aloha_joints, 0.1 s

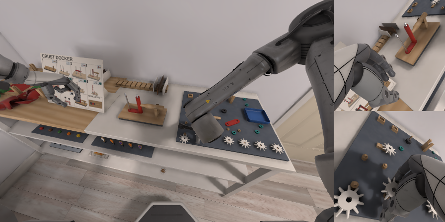R joints 105 43 -116 131 -125 78 -36, 461 -159 20, 0 0 -100, 90 -44 0, 11, tips 16 28 122, 19 64 123, 7 47 73, -11 44 65. L joints 120 107 -130 107 -55 43 144, 511 407 203, 0 0 -100, -78 62 0, 30, tips 15 -28 135, 26 -74 136, 7 -74 135, -11 -44 71. Torso joints 632. Base. Head 0 46. Camera 135 2 532, 70 0 -72, 0 -100 0
[2.091, 1.864, -2.262, 1.874, -0.954, 0.750, 2.521, 0.29, 0.015, -0.028, 0.135, 0.026, -0.074, 0.136, 0.007, -0.074, 0.135, -0.011, -0.044, 0.071, 1.832, 0.751, -2.024, 2.289, -2.177, 1.363, -0.626, 0.11, 0.016, 0.028, 0.122, 0.019, 0.064, 0.123, 0.007, 0.047, 0.073, -0.011, 0.044, 0.065, 0.632, 0.000, 0.000, 0.000, 0.002, 0.797]

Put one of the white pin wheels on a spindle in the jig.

[2.091, 1.864, -2.262, 1.874, -0.954, 0.750, 2.521, 0.29, 0.015, -0.028, 0.135, 0.026, -0.074, 0.136, 0.007, -0.074, 0.135, -0.011, -0.044, 0.071, 1.843, 0.757, -2.018, 2.292, -2.163, 1.362, -0.634, 0.09, 0.016, 0.030, 0.122, 0.019, 0.063, 0.123, 0.007, 0.047, 0.073, -0.011, 0.044, 0.065, 0.632, 0.000, 0.000, 0.000, 0.003, 0.797]
